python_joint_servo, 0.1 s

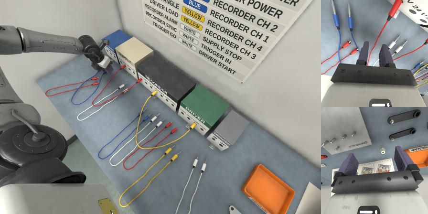R joints 8 84 -23 122 77 -81 35, 356 -446 957, 0 0 -100, 0 100 0, 94. L joints 37 100 -71 98 -92 45 25, 332 656 919, 19 7 -98, 38 -93 1, 29. Torso joints 379. Base. Head 50 62. Camera 201 49 1509, 30 36 -88, 77 -64 0
right.servo_j([0.143, 1.461, -0.402, 2.136, 1.338, -1.415, 0.612])
right.gripper.move(0.094)
left.servo_j([0.641, 1.737, -1.233, 1.717, -1.609, 0.780, 0.438])
left.gripper.move(0.029)
torso.move(0.379)
base.move(0.000, 0.000, 0.000)
head.move(0.871, 1.081)

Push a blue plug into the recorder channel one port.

right.servo_j([0.144, 1.460, -0.402, 2.136, 1.338, -1.416, 0.612])
left.servo_j([0.629, 1.720, -1.251, 1.592, -1.522, 0.761, 0.329])
left.gripper.move(0.025)
